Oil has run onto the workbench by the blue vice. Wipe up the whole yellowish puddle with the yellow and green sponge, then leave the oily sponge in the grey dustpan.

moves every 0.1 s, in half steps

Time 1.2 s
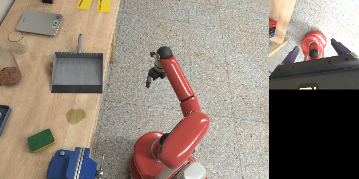C557 R556765428500600500576500565110e596741360

R502500501
R502494501
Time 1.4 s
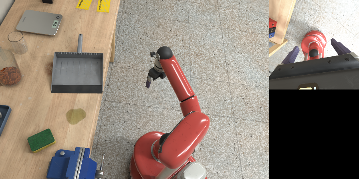C557 R556765428500600500576500565110e596741360

R502484501e500484500
R500468500e501468498
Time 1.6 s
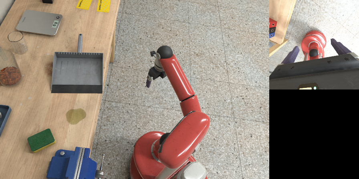C557 R556762428500600500576500565110e596741360

R502456501e500456500
R502444501e496456503
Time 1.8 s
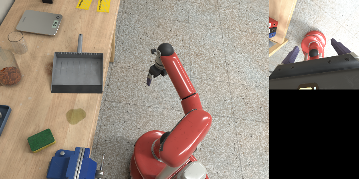C557 R556757428500600500576500565110e596736360

R502448501e498456504
R500452500e499456502
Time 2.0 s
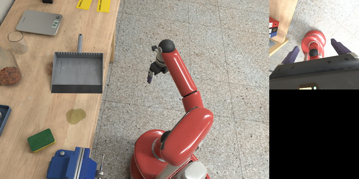C557 R556752428500600500576500565110e596732360

R502458501e500456500
R502454501e500456500
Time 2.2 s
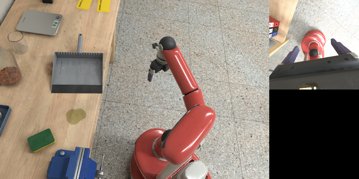C557 R556748428500600500576500565110e596727360

R502458501e501456498
R500458500e501456498
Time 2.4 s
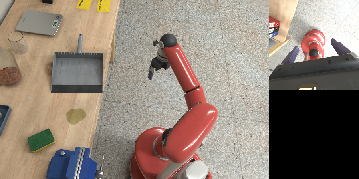C557 R556743428500600500576500565110e596723360

R500456500e501456498
R502460501e501456498
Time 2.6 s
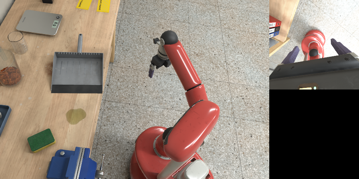C557 R556738428500600500576500565110e596718360

R502472501e504460495
hold
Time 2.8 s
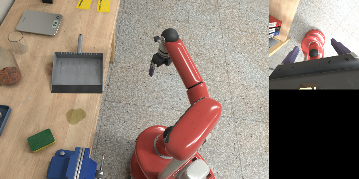C557 R556736428500600500576500565110e596714360

hold
hold
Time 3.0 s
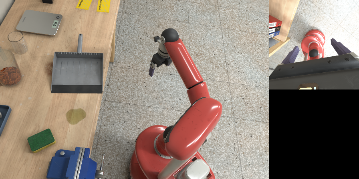C557 R556736428500600500576500565110e596713360

hold
hold
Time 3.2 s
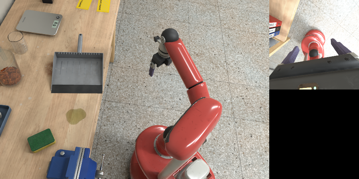C557 R556736428500600500576500565110e596713360

R491496491501496503500
R477494478500492504500
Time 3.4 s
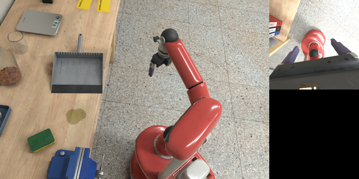C557 R555736427499600500575500566110e596713360

R456492462500486509500
R440490450501480512500
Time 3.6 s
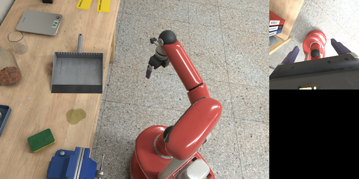C557 R549735423496600500571503570110e597713359

R427488439502474514500
R418488433503472517500
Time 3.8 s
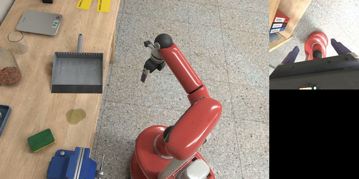C557 R542734416491600501564505576110e598713358

R416488430503472517500
R414488429501470516500
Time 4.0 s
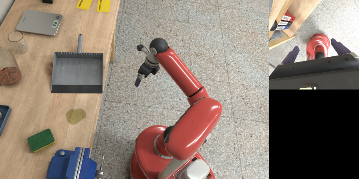C557 R533733409485599501556508583110e599714357

R414486429501470516500
R414486429501472516500
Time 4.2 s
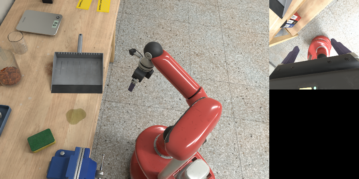C557 R524732402480598500546510588110e599713357

R415486427502472519500
R416488430502470519500
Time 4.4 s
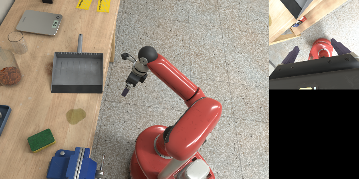C557 R515730394474597498537511592110e598713358

R416488430501470518500
R414486429501472516500
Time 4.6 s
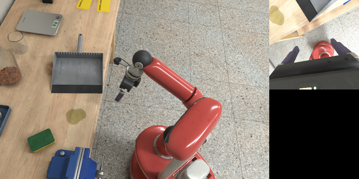C557 R506729387470595496526513596110e596713359

R414486429501472516500
R414488429503470517500
